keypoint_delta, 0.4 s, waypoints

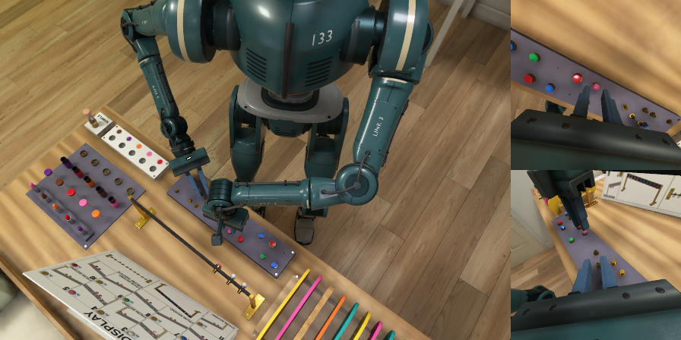R -181 1003 480, 38 48 -79, -90 1 -44, 17. L -101 1000 372, -1 100 0, -92 -1 39, 22. Base. Camera 1037, -2 88 48, 100 3 0

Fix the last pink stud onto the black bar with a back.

R521507460499499499499498499 L500521499499501500499501500 B500500500
